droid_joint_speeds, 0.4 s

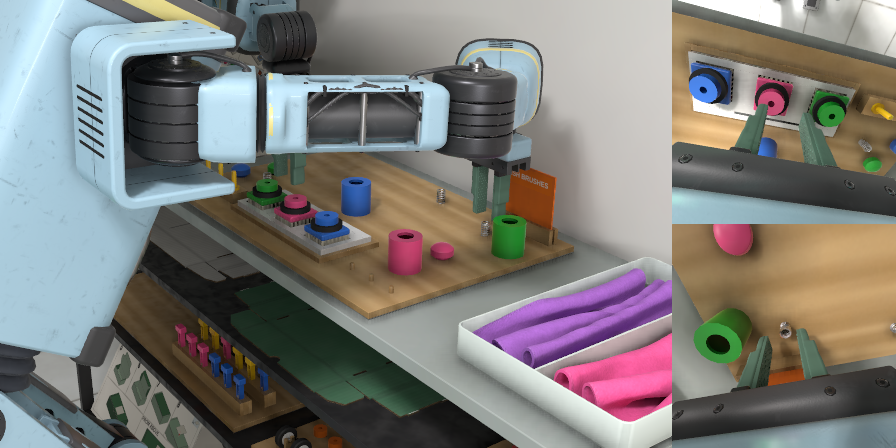R joints 116 29 -93 76 -91 85 -133, 605 -185 56, 0 0 -100, 0 100 0, 31. L joints 127 18 -98 117 94 -81 98, 380 20 99, 0 0 -100, 0 100 0, 38. Torso joints 378. Base. Camera -385 -1217 612, 52 76 -38, 82 -57 0

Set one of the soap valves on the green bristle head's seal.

[0.00, 0.00, 0.00, 0.00, 0.00, 0.00, 0.00, 0.72, 0.09, 0.68, 0.04, 0.44, 0.06, -0.10, -0.26, 0.77, -0.001, 0.000, 0.000, 0.000]
